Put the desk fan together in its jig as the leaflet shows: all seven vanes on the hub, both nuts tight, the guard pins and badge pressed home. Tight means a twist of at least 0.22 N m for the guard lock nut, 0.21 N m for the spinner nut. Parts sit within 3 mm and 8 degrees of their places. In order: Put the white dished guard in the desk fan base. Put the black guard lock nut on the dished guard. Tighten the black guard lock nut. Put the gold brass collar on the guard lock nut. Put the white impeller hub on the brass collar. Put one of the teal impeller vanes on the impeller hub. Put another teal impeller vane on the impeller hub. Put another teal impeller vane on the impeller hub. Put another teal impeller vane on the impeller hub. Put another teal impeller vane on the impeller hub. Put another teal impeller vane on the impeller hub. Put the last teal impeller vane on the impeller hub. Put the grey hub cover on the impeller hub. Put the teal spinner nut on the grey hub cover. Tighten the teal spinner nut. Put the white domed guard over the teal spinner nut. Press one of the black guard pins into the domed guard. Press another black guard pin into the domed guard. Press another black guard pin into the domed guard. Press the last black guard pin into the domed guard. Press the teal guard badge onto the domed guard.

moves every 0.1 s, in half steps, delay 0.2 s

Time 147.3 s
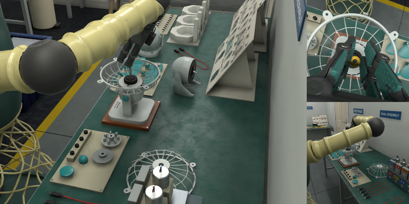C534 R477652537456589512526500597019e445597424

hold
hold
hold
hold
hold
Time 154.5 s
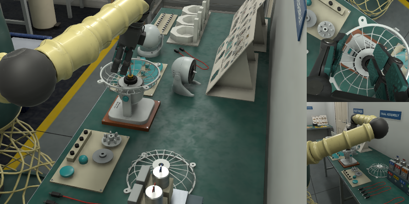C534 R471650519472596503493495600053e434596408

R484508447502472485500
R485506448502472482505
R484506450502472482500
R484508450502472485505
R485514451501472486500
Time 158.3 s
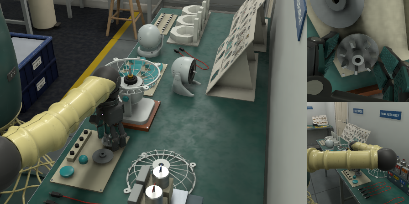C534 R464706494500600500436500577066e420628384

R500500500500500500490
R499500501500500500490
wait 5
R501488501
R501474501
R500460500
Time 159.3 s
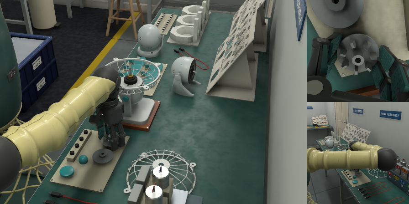C534 R464706494500600500436500577064e420628384

R499448499
R500436497
R502424496e487468495
R502416496e487466495
R500410497e487460498
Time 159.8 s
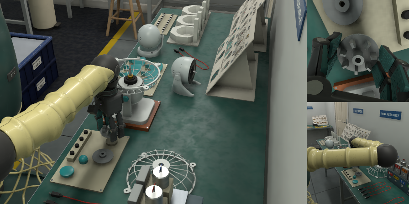C534 R464692494500600500436500577064e417620383

R497408500e490456501
R497410503e491458502
R500414503e494458505
R503422503500504500500e495464507
R505440512500514500500
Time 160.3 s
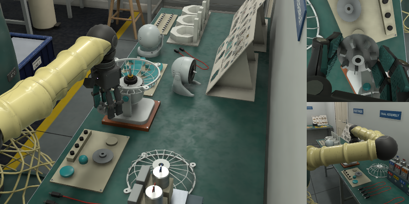C534 R463667493500600500436500577064e415609383

R506464522499522501500
R509478527500528500500
R509486527500532500500
R507488526500532500500
R509488530500532500500
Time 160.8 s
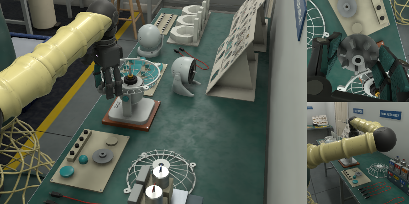C534 R465655497500600500449500586064e417602387

R510488532500532500500
R510488529501532499500
R507486529501532499500
R506484530500534500500
R510486532500534500500e519484526
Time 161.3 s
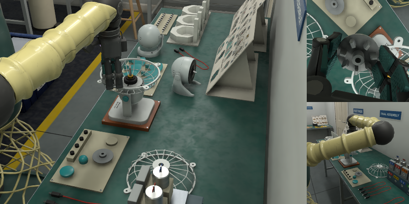C534 R467652505500600500478500598064e421596394

R511490530500532500500
R510494532500532500500
R513496535501532499500
R512498537501532499500
R512500537500532500500
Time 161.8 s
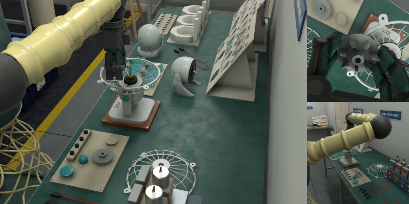C534 R470649513500600500510500599064e426591401

R512500537500532500500
R514500536500532500500
R513500535500532500500
R514498533501532499500
R513498535501532499500
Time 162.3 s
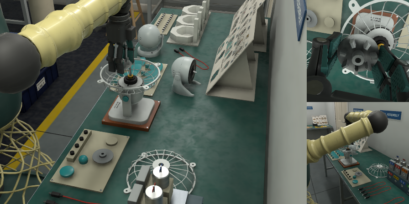C534 R474649524500600500543500590064e432585413

R511498536500532500500
R513500535500530500500
R511502530500528500500
R509508524500522500500
R506514519501514499500
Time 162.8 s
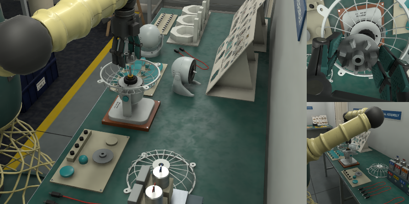C534 R478649533500600500568500573064e436581422

R504520507
R500520500
R500512500500500500500
R501504501
hold
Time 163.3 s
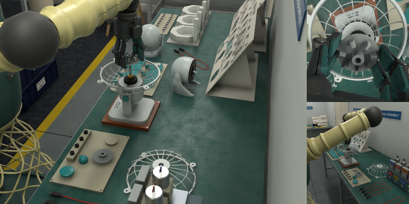C534 R479653536500600500574500567064e438582424

hold
hold
R499502501
R499506501
R499508501
R500506500
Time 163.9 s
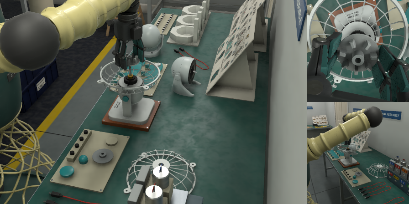C534 R479654536500600500575500567064e438582424

R500506500e503508500
Re503508500
R500504500
R501502501
hold
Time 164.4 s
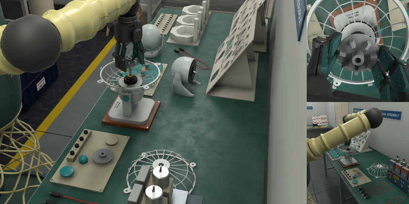C534 R479656536500600500574500567064e439583424

hold
hold
R499500501
R497502500
R497504500
hold
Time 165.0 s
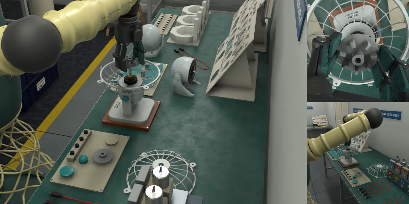C534 R479656536500600500574500567064e439584424

R499504501
R499504501
R500504500
R500506500
R500508500
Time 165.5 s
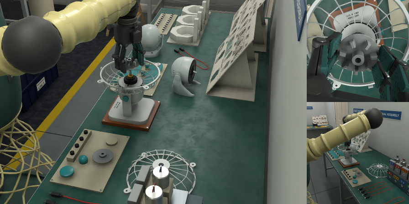C534 R479657536500600500574500567064e439584424

R500500500
hold
hold
hold
hold
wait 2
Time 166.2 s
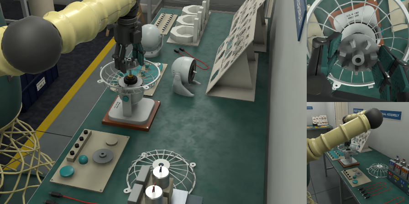C534 R479657536500600500574500567064e439584424

hold
hold
hold
hold
R500502500
R500504500
R500506500
hold
R500500500
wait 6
R501502501
R501504501
R499506501
R499504501
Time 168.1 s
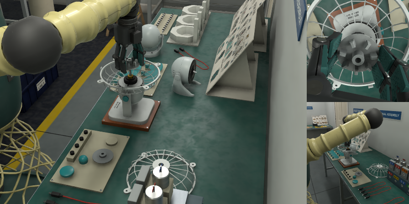C534 R479657536500600500575500567064e439584424

R499504501
R499506501
R499506501
R499506501
R499504501
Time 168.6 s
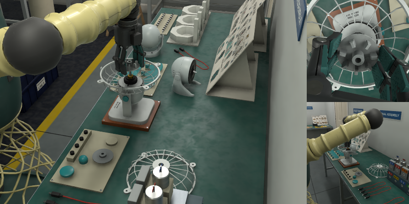C534 R479659536500600500575500567064e439585424

R499506501
R499506501
R499506501
R499506501
R499506501
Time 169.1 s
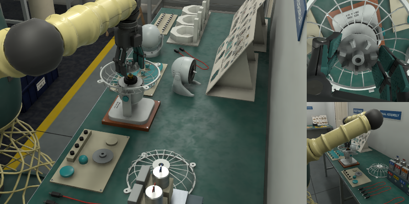C534 R479660536500600500574500567064e440585424

R499506501
R499506501
R499506501
R499506501
R499506501
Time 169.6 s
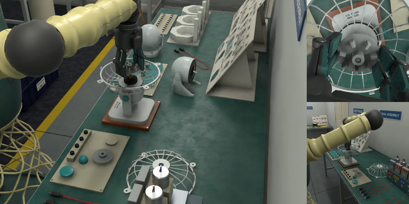C534 R479662536500600500574500567064e440586424

R499506501
R499508501
R499508501
R499506501
R497506500
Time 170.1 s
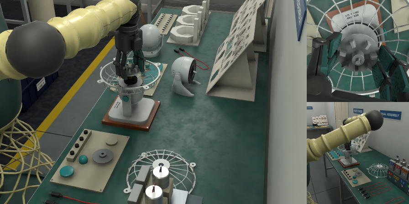C534 R479664536500600500575500567064e440587424

R497506500
R499506501
R499504501
R499504501
R499504501
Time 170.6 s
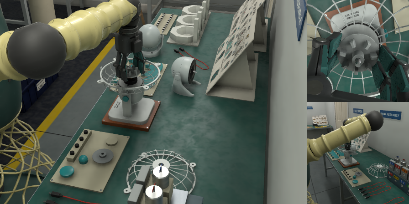C534 R479665536500600500574500567064e441587424

R499506501
R499506501
R499506501
R499504501
R499504501
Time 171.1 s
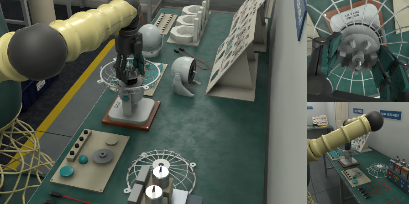C534 R479667536500600500574500567064e441588424

R499506501
R499506501
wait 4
R500506500
R497506500
hold
hold
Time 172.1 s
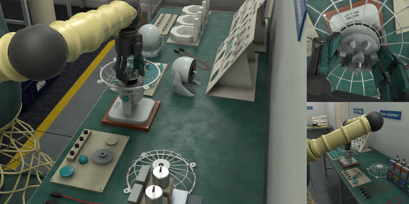C534 R479667536500600500574500567064e441588424

R497506503
hold
R500506503
hold
R501506501
R503506500
hold
R504506499
R504506496
